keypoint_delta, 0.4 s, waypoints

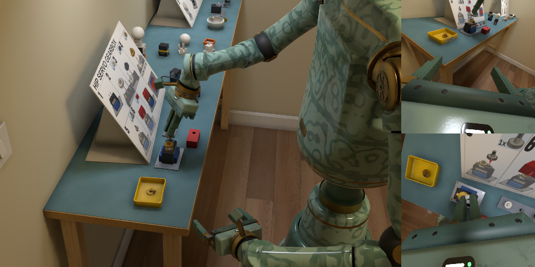R -69 882 1201, -36 92 -16, -43 0 90, 9. L 68 930 893, -40 29 87, 91 4 41, 110. Base. Camera 982, 1 60 80, 100 -2 0

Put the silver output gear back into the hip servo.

R499505500499500507506500492
